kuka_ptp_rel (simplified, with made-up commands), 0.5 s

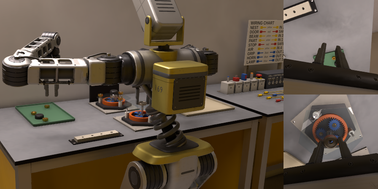R joints 86 31 -86 134 -97 97 -58, 292 -80 949, 10 -3 -99, 34 94 0, 38. L joints 91 83 -75 127 100 -103 16, 319 329 1021, 0 0 -100, 48 88 0, 25. Torso joints 402. Base. Camera -1112 825 1409, 82 -52 -25, -53 -85 4

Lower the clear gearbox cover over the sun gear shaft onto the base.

R: PTP_REL {A1 -1.31, A2 0.05, A3 -1.45, A4 -0.06, A5 -2.29, A6 -0.77, A7 -0.08}
R: GRIP(27.3)
